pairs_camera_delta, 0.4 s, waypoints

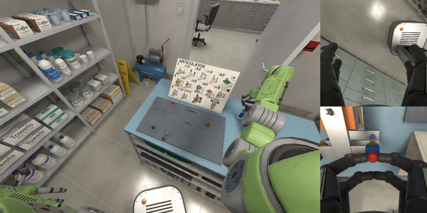R 571 -9 759, 3 56 82, -93 -29 24, 10, tips 19 -14 131, 18 12 130, -18 6 129, -18 -6 129. L -485 383 479, 0 64 77, 98 -13 11, 126, tips 18 74 147, 18 -74 147, -18 -74 147, -18 74 147. Base. Head -10 50. Camera 700, 0 -64 -77

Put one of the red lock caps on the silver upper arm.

R: position x=+0 y=+0 z=+0 grip=+1 thumb thumb_x=+0 thumb_y=-1 thumb_z=+0 index index_x=+0 index_y=+1 index_z=+0 middle middle_x=+0 middle_y=+1 middle_z=+0 ring ring_x=+0 ring_y=-1 ring_z=+0 | L: position x=+0 y=+0 z=+0 rotation rx=+0.0 ry=+0.0 rz=+0.0 | base forward=+0 left=+0 turn_left=+0.0
